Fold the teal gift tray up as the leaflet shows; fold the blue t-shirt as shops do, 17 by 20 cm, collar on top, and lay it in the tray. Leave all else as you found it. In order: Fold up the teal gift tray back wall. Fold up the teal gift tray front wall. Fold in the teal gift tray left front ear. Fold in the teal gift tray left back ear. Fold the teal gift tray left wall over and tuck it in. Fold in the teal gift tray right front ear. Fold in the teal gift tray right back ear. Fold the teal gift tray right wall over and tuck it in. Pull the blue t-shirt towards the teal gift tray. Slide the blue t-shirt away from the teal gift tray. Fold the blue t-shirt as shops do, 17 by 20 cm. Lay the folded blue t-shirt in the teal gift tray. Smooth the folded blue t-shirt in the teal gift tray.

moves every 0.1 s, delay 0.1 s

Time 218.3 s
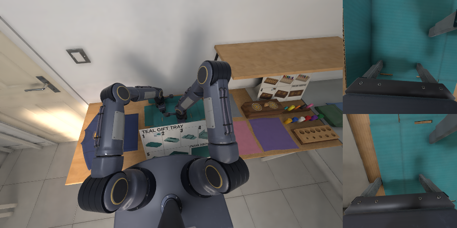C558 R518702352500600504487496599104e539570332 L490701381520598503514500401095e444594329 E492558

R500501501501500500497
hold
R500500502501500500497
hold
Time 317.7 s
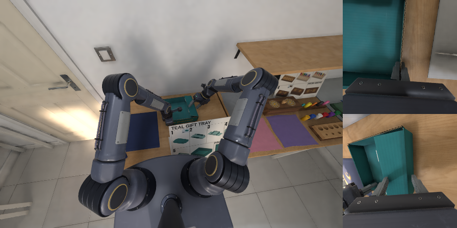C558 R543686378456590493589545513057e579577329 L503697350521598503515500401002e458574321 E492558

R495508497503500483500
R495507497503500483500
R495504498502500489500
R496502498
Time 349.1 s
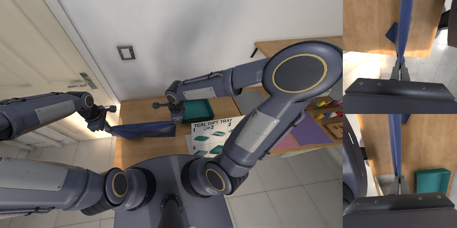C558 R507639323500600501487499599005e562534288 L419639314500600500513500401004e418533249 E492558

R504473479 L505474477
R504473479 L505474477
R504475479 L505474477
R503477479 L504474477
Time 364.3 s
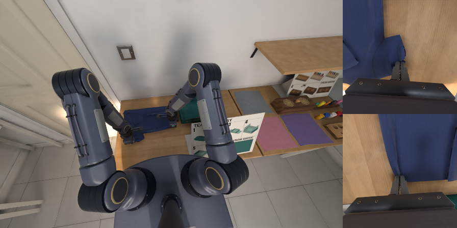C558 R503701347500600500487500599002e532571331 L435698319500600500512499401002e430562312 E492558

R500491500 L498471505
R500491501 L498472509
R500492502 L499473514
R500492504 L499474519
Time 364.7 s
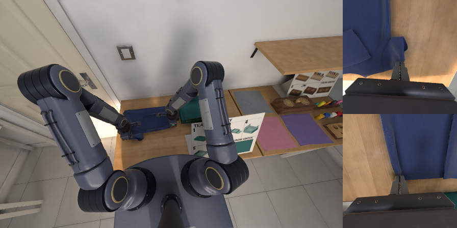C558 R503697348500600500487500599002e533569330 L434685324500600500512500401002e424554302 E492558

R500491505 L498475522
R500492505 L497479525
R499493506 L496482529
R499495506 L496486531
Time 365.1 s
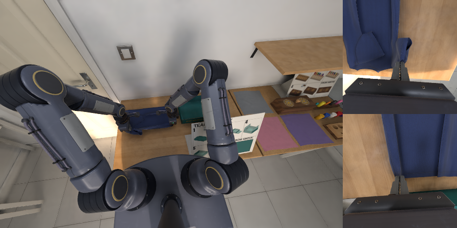C558 R503695350500600500487500599002e536567330 L433678334500600499512499401002e419551297 E492558

R500496506 L495490533
R500497507 L496497535
R500498507 L497502532e503514516
L498502521
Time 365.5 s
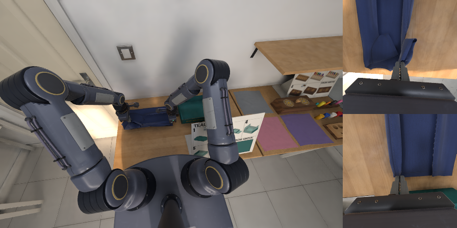C558 R503693353500600500487500599002e537568330 L431676348501600499512499401002e419555302 E492558

hold
R500499499
hold
hold
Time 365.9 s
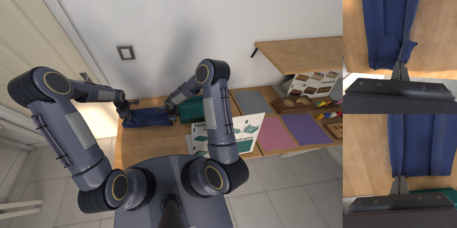C558 R503693353500600500487500599002e537568330 L430676350500600500512499401002e419556302 E492558

hold
hold
hold
hold
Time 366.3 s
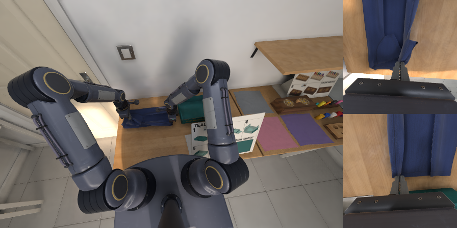C558 R502693353500600500487500599002e537568330 L430676350500600499512499401002e419556302 E492558

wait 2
R500498504 L499504512
R499497509 L497508524
R499499512 L496514529
R498500513 L495518527
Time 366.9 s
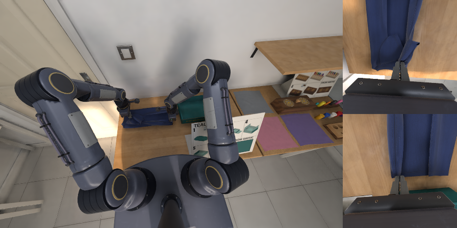C558 R502693356500600500487500599002e538569331 L430678357500600499512499401002e419562308 E492558

R498502512 L495521522
R499503512 L496521518
R499505510 L497523514
R499505508 L498522511
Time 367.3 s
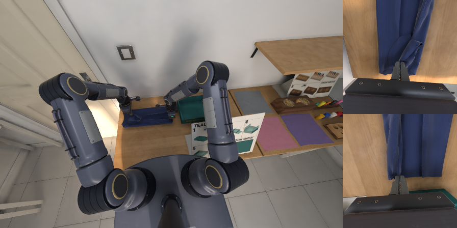C558 R502694361500600500487500599002e538572333 L428687366501600499512499401002e419572315 E492558

R499504504 L499514506
R500501502
L500499499
R501499499
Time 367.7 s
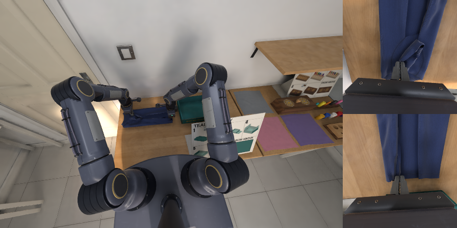C558 R501695363500600500487500599002e538574333 L427693368500600499512499401002e419575316 E492558

hold
hold
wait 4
R501497497 L502486494
R501495495 L504474487
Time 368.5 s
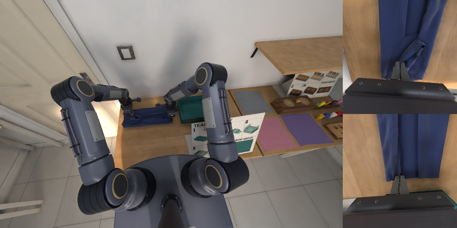C558 R501695363500600500487500599002e538573333 L427691367500600499512499401002e419574315 E492558

R501494493 L506468479
R501495492 L506471473
R502496491 L506478468
R502496492 L506485465
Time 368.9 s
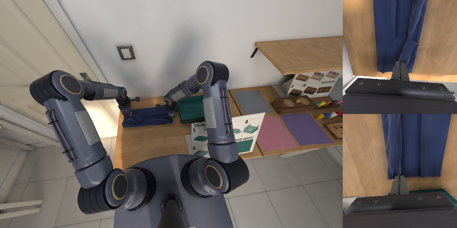C558 R502693360500600500487500599002e538571332 L429679357500600500512500401002e419561307 E492558

R502498495497500499500 L505493472497500500500
R501500498494500499500 L503500484494500499500
R501502502490500499500 L501509503489500498500
R500503505487500498500 L499516517487500498500
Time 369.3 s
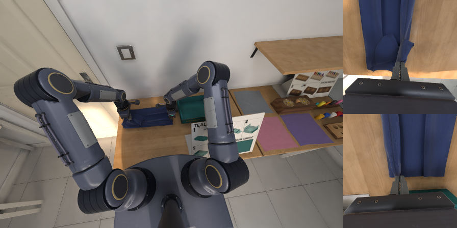C558 R502693360501600492487508599002e540573334 L431679351502600492512492401002e418561307 E492558

R499505506485500498500 L498522524485500498500
R499505505484500498500 L497525523484500498500
R499505503484500498500 L497524519485500498500
R499504502486500498500 L497522515487500499500
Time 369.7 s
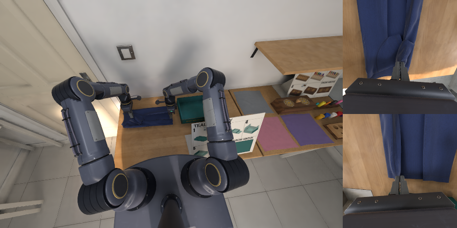C558 R501695362504595469487531594002e541586339 L429689360504595469511469406002e420582320 E492558

R499502500492500499500 L498513508493500499500
hold
hold
hold
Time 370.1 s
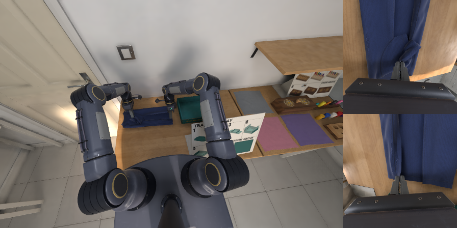C558 R501696362505593463488538592002e540591340 L429693363505593463511463408002e421589323 E492558

hold
hold
R501500499
R501500500 L501500499499500500500
R500500502499500500500 L500503501498500500500
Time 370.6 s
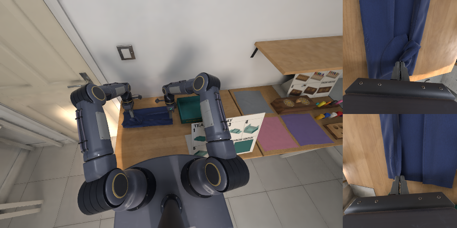C558 R501696362505593463488538592002e540591340 L429693363505592462511462408002e421590323 E492558

R499500505498500500500 L499507504498500500500
R499502506497500500500 L499507504498500500500
R500502505 L500505502498500500500
R500501502
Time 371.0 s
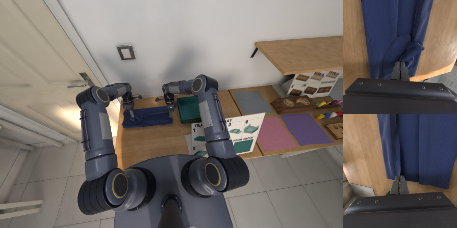C558 R501697365505591460488541591002e539595341 L429695364505591460511459409002e423595325 E492558

R500500500 L501500499
hold
hold
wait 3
R501499501500500500514 L500500501500500500514
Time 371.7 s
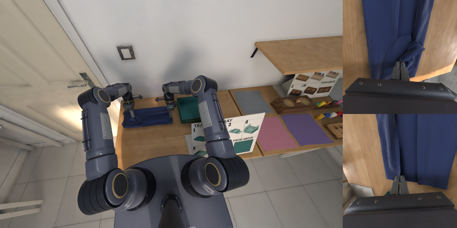C558 R501697365505591460488540591002e538595341 L429696365505591460511459409002e423596325 E492558

R500499503500500500522 L499500503500500500522
R500499505501500500500 L499499505502500500500
R500499507504500500528 L499498507504500501522
R500499509507500501500 L499497509507500501500
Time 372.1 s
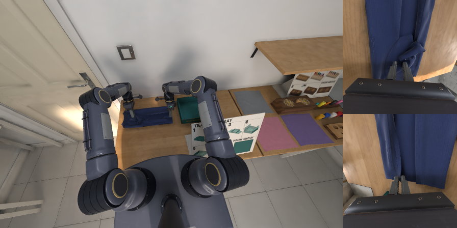C558 R501697367505592461488539591021e538595341 L428696367505592461511461409030e423596325 E492558

R499498510509500501504 L498497511509500501500
R499494510511500502500 L498495513511500501500
R499489509513500502500 L500493513513500502504
R500482507514501502500 L502485510514500502500
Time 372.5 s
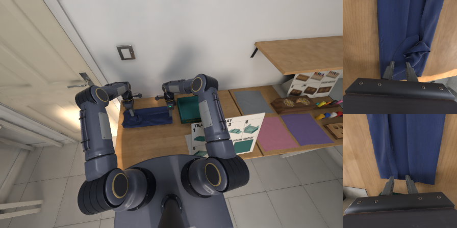C558 R500696371503597474487526596032e539588339 L427695372504596474512474404035e422590323 E492558

R500476505515500502504 L504476505515500502500
R501470502514500502500 L507467499515500502500
R501468499513500502500 L509463495513500502500
R501478498508500501500 L507475495508500501500
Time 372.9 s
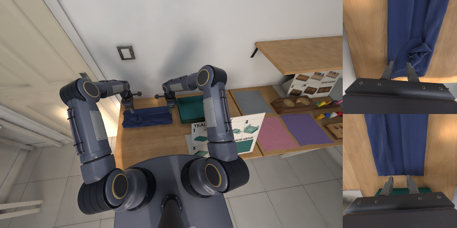C558 R500685373500600495487505599036e542572333 L430684373501600495512495401035e421572315 E492558

R501492499 L502491497503500500505
R500500500500500500500
R500500500
hold
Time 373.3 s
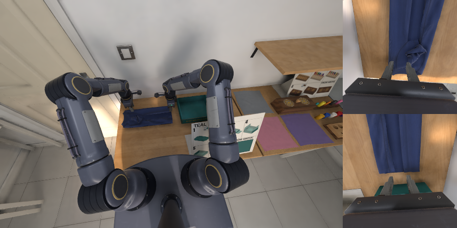C558 R500682373500600500487500599036e542570332 L431680373501600500512500401035e421570314 E492558

L501498498500500500505
L501499499500500500497
hold
hold
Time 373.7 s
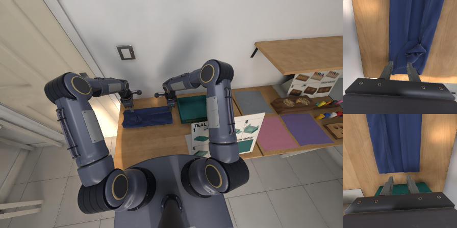C558 R500681373500600500487500599036e542570332 L431680373501600500512500401040e421570314 E492558

L500499499500500500507
hold
R500499499500501500504 L501499498500500501495
R500498497500507500500 L503500491500502501500
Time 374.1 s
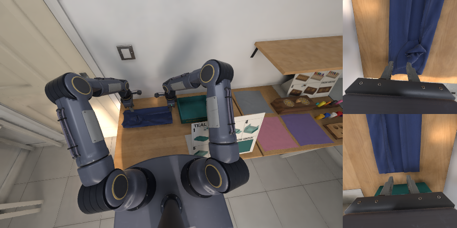C558 R500681373500600500488500599036e542570332 L431680373500600500512500401037e421570314 E492558

R500498495500513500500 L504502484500504500490
R500498494501516500500 L504502480500505500500
R500498495501517500500 L504502480500506500494
R500498495500517500500 L505502481500506500500
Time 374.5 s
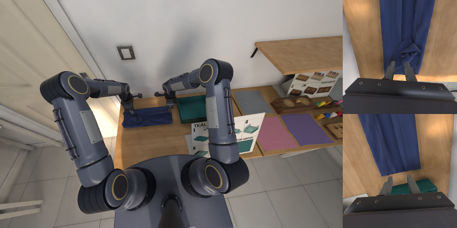C558 R500681372500600500509500600040e540568330 L432681366500600500505500400021e421566312 E492558

R501499494500516500500 L505502481500505500496
R501499493500516500500 L505501481500505500500
R500499493500517500505 L504501481500505500495
R500499494500517500500 L504501482500505501500
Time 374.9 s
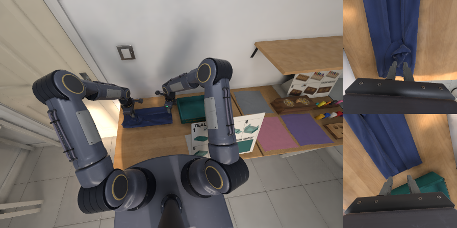C558 R500681370500600500533500594040e537566329 L434682358500600500497500400012e420563309 E492558

R500499494500517500503 L504502481500506501497
R500500494500516500500 L505504483500508500500
R499501494500517500500 L505506485500509500500
R500501494500517500500 L505508486500510500500
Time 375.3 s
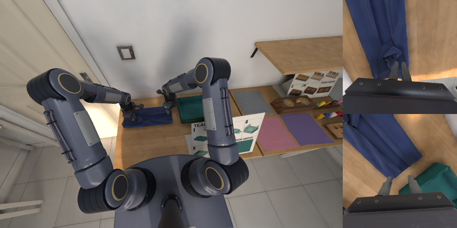C558 R500681367500600500555500583045e535564327 L436684351499600500487500401008e421561308 E492558

R500501493500517501500 L505508486500510500492
R501501493500517500504 L505508486500511500500
R500500493500517500500 L505508487500510500500
R500501493500515500503 L504511491500506500500
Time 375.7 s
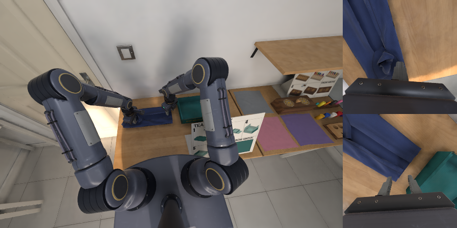C558 R500682365500600500574500567049e532563326 L437688346499600500472500404000e421562309 E492558

R500502494500511500500 L502514497
R501503494500510500500 L502515500
R501503495501509500500 L502514502
R501502495501510501500 L504508507500501500500
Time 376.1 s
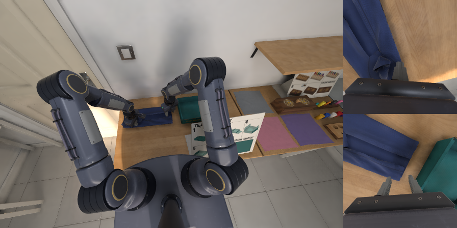C558 R500683363500600501584500554047e530562324 L438694345499600500470499405000e422566312 E492558

R501502495501511503500 L505502514500502500500
R501501496502512503500 L506500517500503500500
R501501496502512503503 L506500517
R500501496502512503500 L507499517501502500500
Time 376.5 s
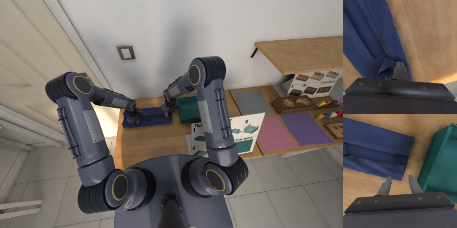C558 R500684361496600503592502539047e529561323 L440695352499600499467499406000e423570315 E492558

R500501497501511503500 L507499516501503500500
R500501497501509503500 L506499515500503500500
R501501497501507502500 L505500514500502500500
R501501498501506502500 L505499514500502500500
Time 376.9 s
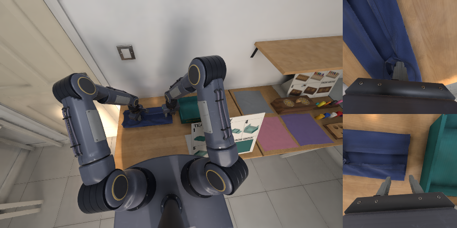C558 R500685360493600505596505526050e529560323 L443695359500600500464500407000e424573317 E492558

R501500499501506502500 L505499514500503500500
R501500498500506502500 L505499514
R501500497500506501500 L505499514501502500500
R501500497501506501500 L504500514501502500500
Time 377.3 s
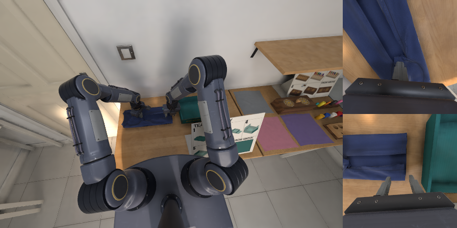C558 R500685360491599507598507518050e529560322 L445695365500600500461500408000e425576319 E492558

R501500498501505502500 L505500514500503500514
L506498517500505500507
R501500499500501500500 L509494520500506500512
L511484519500509500500
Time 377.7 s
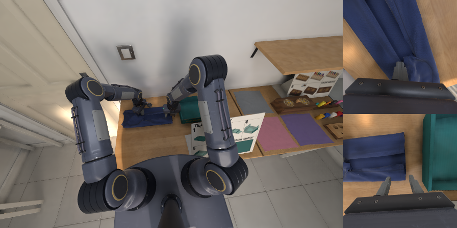C558 R500685360490599508599509513050e529559322 L447694373500600500455499411010e426580321 E492558

L514475515500511500510
L515471513501512500500
L514473511501511500500
L508483507500507500500
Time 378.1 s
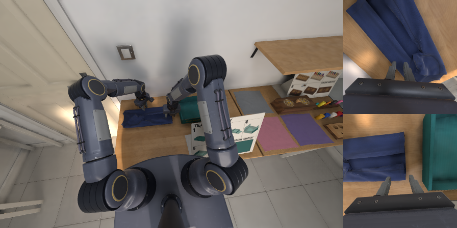C558 R500685359490599508599509513050e529559322 L453683379500600500441500419020e428578321 E492558

hold
hold
L500499499
hold
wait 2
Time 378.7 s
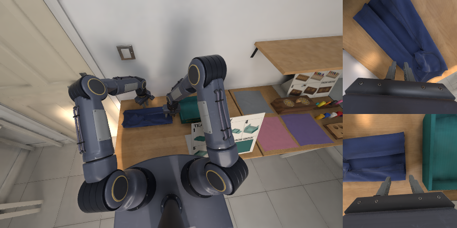C558 R500685359490599508599509513050e529559322 L454682379500600500439499421020e429578321 E492558

R499501499500500500503 L513502502500507500504
R498502498501500499500 L526504504500514500508
R498503498501501498500 L533505506500518500500
R498502498501501498500 L531504507500518499513
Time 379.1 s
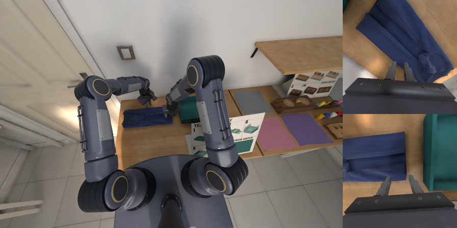C558 R500686359492599509599507513053e526560321 L462683381500600500427499432024e433581323 E492558

R497502498501500498495 L530505507499518499500
R497503498501500498494 L529505507499518500504
R496503498500500498500 L529506506500518500500
R496503498500500498500 L529505505500518499504
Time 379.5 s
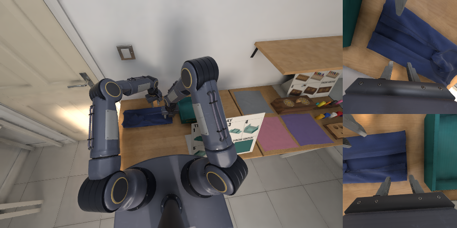C558 R498688359495599509599504512047e522561321 L474686384500600498412499453037e440587326 E492558

R496503497501500498500 L530505505500518499500
R496503497501500498500 L528504505500517500505
R496503498501500498500 L528504504499518500500
R497504499 L526506504499517499500
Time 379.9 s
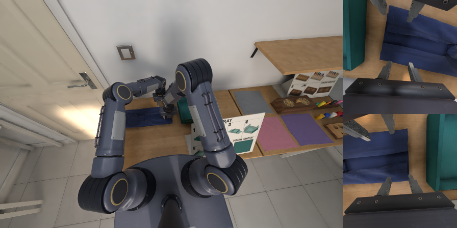C558 R496689358498599510599501512047e518562320 L487688387500600497402499478046e449594329 E492558

R498511499500500499503 L516514502500510499500
R499517500 L506519500
R499513500 L500514499
hold
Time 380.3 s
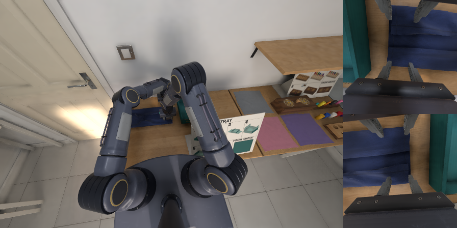C558 R496695358499599510599500512050e515566321 L491694387501600497401500487046e453601329 E492558

R500500498501500500503
R500499498501500500496 L500499499
R500499499500500500500
hold
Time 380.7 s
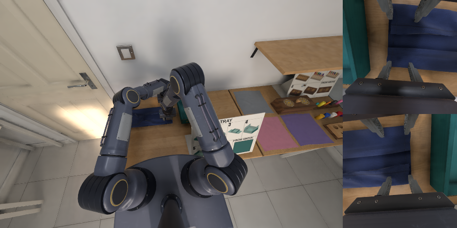C558 R496695358499599511599500512046e514566321 L491694387501600497401500487046e453601330 E492558

hold
hold
R499507499 L501506499500501500500
R499514499 L502512499
R499515500 L502514498
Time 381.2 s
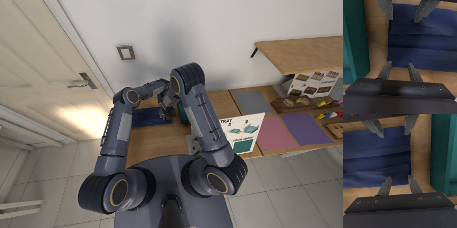C558 R495697358499599510599500512046e514569323 L491696388501600497401500487046e454603330 E492558

R500511500 L501511498
R500507500 L500507499
R500507499 L501506499
hold
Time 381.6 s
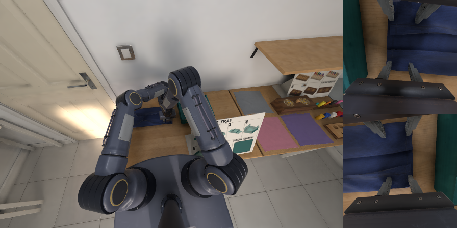C558 R495701359499599510599500512046e513571324 L491700387501600497401500487046e455606330 E492558

hold
hold
hold
R501504499500500500495 L501502499499500500495
hold
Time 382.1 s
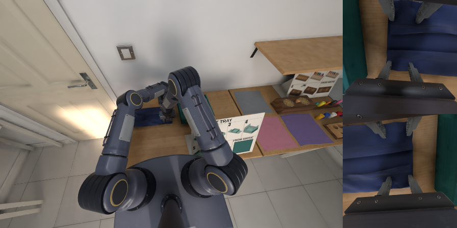C558 R495701359499599511599500512046e513572324 L492701388500600497401500487046e455606330 E492558

R501505498 L501503498
L501503498
hold
hold
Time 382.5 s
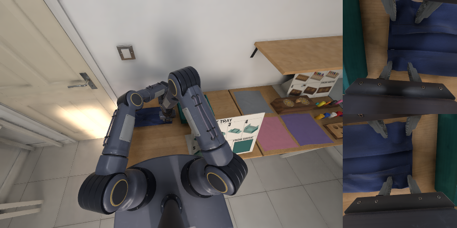C558 R495701359499599511599500512042e513572324 L492701388501600496401500487042e455607331 E492558

R502505498500500500495 L500503498500501501496
R502505499
L501503498500500500500
R502505499500500500496 L501503498500500500496
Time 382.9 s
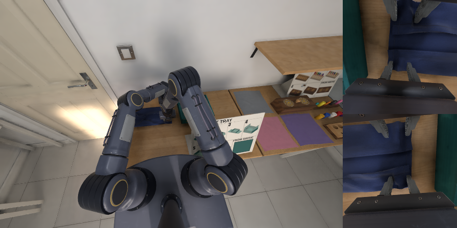C558 R495701359498599511599500512037e513571324 L492701388500600497401500488038e456607331 E492558

R503504499
hold
hold
R502504499499500499496 L500503498499500500495
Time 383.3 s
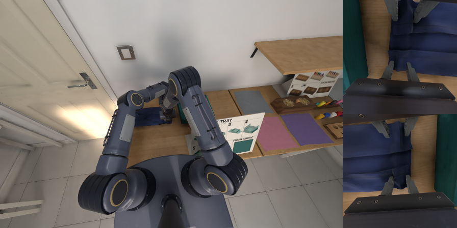C558 R495701359498599511599500513034e513571324 L492701388500600497401500488034e456606330 E492558

R502505499 L501504498
R502505499500500500500
hold
R502505499500500500495 L501504498500500500496
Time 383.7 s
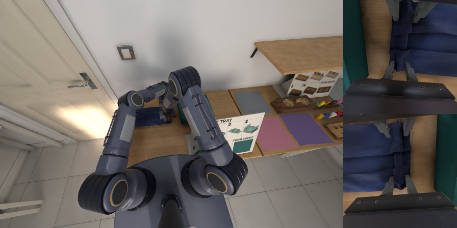C558 R496701359498599511599500513030e513571325 L492701388500600497401500488030e456607331 E492558

hold
hold
hold
R502505498500500500495 L501504498499500500495
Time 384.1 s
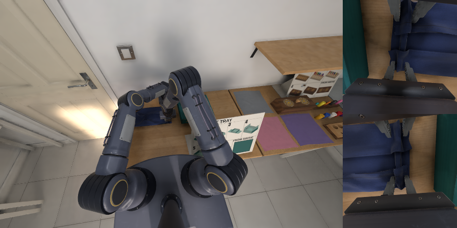C558 R496701359498599511599500513026e513571325 L493701388500600497401500488026e456607331 E492558

hold
hold
R502505499
R502505499500500500496 L501504498500500501496
R503506498
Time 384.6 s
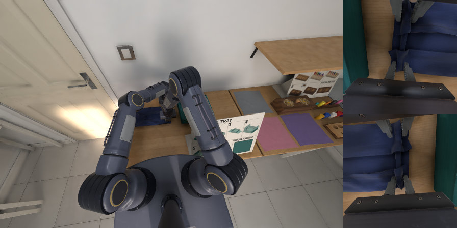C558 R496701359498599511599500513019e513571325 L493701388501600497401500487019e456607331 E492558

hold
hold
R502505498499500499495 L500504498500500500495
L501504498
